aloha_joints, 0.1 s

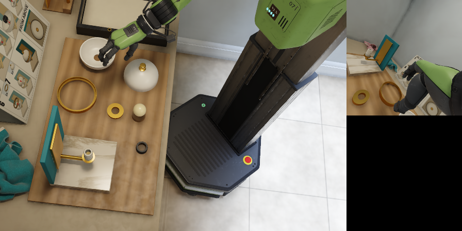R joints -22 31 124 -46 36, 433 -281 195, 36 -3 -93, 92 -13 36, 71, tips 15 4 125, 23 90 125, 6 90 125, -10 40 66. Torso joints 883. Base. Camera 850 295 1357, -35 -24 -90, -79 59 15
[-0.387, 0.548, 2.169, -0.794, 0.628, 0.74, 0.015, 0.004, 0.125, 0.023, 0.090, 0.125, 0.006, 0.090, 0.125, -0.010, 0.040, 0.066, 0.883, 0.000, 0.000, 0.000]

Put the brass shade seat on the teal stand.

[-0.252, 0.334, 2.049, -0.919, 0.407, 0.74, 0.015, 0.004, 0.124, 0.023, 0.090, 0.125, 0.006, 0.089, 0.125, -0.010, 0.040, 0.066, 0.883, 0.000, 0.000, 0.000]
